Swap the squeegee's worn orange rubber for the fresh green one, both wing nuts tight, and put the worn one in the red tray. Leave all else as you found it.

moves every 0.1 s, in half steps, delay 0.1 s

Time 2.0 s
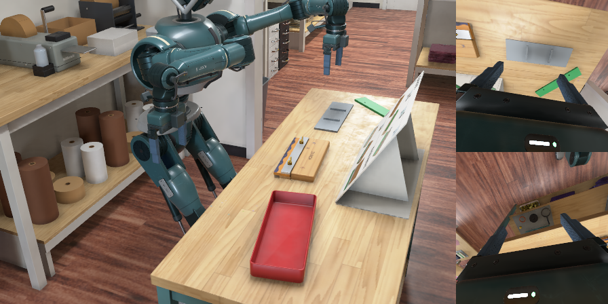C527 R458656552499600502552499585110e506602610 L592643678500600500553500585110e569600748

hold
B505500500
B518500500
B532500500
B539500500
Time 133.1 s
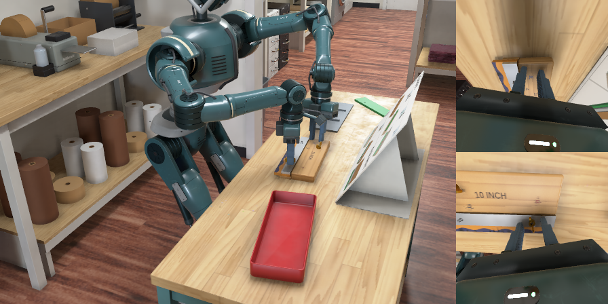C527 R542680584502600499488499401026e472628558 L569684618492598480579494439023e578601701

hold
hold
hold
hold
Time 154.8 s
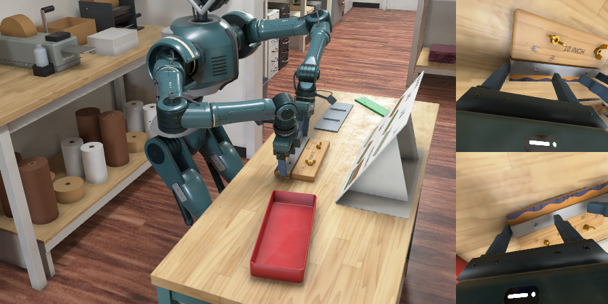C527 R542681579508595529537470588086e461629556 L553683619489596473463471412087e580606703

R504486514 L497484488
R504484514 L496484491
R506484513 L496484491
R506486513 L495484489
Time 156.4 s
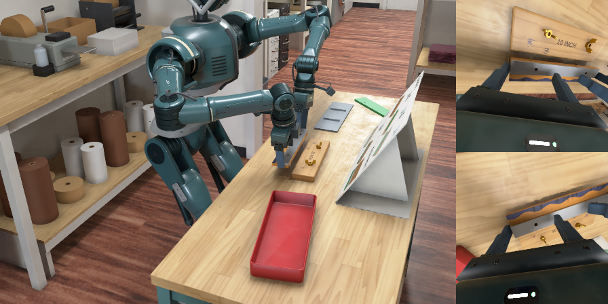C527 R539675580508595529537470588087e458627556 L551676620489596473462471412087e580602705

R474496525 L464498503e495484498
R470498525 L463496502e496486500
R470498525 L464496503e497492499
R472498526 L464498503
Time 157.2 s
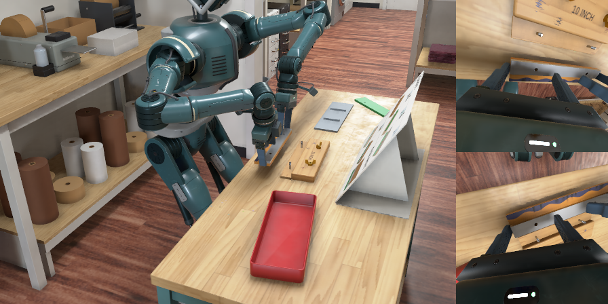C527 R526678585509595528537470588087e446626556 L537680625489596473462471412087e578598703

R491522519 L480518496
R500520513 L488518492
R501520513 L491516491
R501520511 L494516492
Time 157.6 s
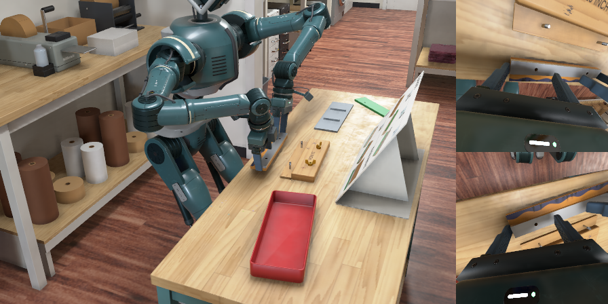C527 R524682586509595529537470588087e444628556 L535684625489596473463471412087e578600701

R501516513 L496512491
R503510512 L496506491
R503506512 L496502491
R502504510 L495502489
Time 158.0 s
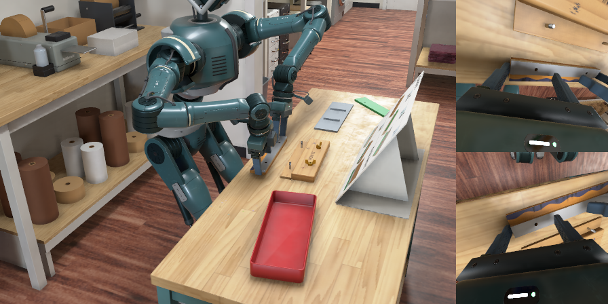C527 R524685586509595529537470588086e444628556 L535686625489596473462471412087e578601701

hold
hold
R503500505 L497502495
R499500498 L500502500
R497500493 L503500505
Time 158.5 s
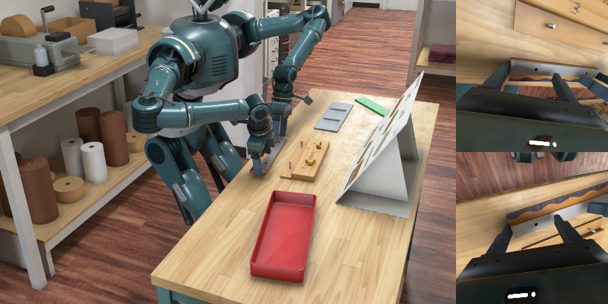C527 R524685586509595530536469588085e444628556 L535686626489596472462470412086e578602701

R494496487 L503496512
R492478484 L508478516
R492462482 L511460519
R494456478 L519454527500502500500
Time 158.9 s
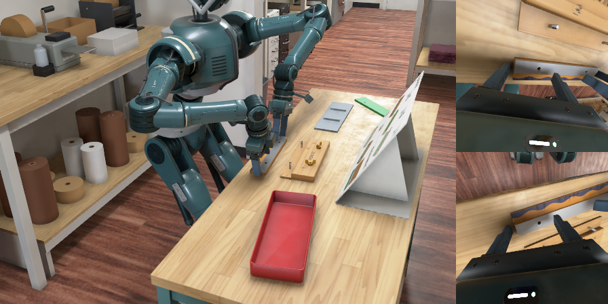C527 R523682583509595531536468588085e441627556 L537683628489595471463469413085e580599706

R497456475500500500486 L526458532501506497497
R499462459 L548470546505514496500
R500470443500500500479 L568482557508520494500
R501474436 L579486561507522492500e510494575
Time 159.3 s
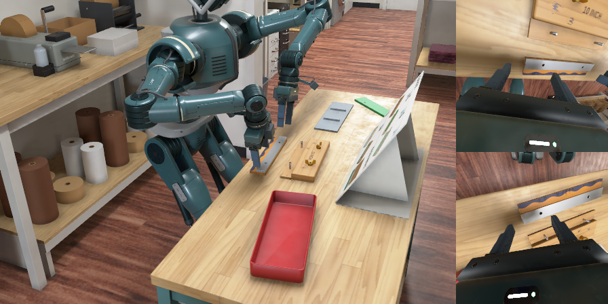C527 R522672574509595531536468588062e440625556 L547675639489596475454473416082e582597720

R501474436500500500484e504488498 L579486561507522490500e507496572
R499468436 L577486561507522492500e505504568
R500468443 L577488561507522492496
R499482465 L577490561507522492500
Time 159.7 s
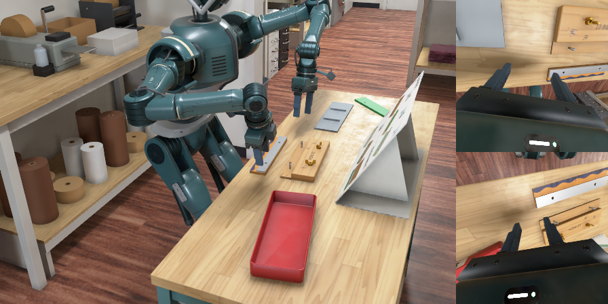C527 R522666560510595531536468588046e441623556 L564672653491598481439480424082e583597735

L579492561507522492495
L580496558507520492500
R500500500 L579500556507520492500
L581506551506520493500e495508533
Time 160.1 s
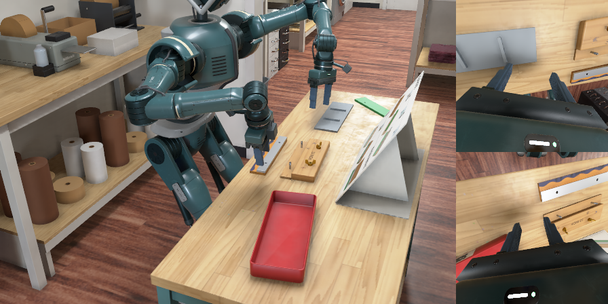C527 R522665559510595531536468588046e441623556 L581671666494599487426487434077e583600747

L581510546506520495500
L582514544506518495500
L584518543506518495500
L589516545506518495500
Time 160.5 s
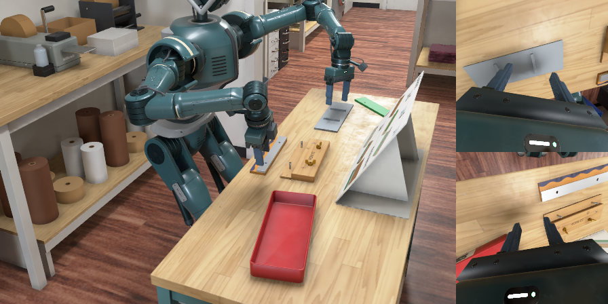C527 R522665559510595531536468588046e441623556 L599674677496600492417492444077e582603751

L589514545505520497500
L589514545505520497500
L588516543506518495500
L587514546506518493500e507510486
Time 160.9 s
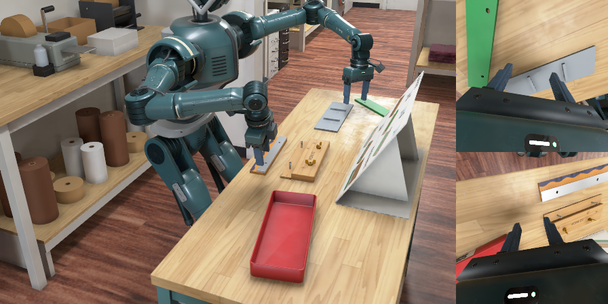C527 R522665559510595531536468588046e441623556 L616677686497600496411495455077e583607751

L583512545505518496500e506508484
L570518536503514497500
L556530520503508497500
L544534510
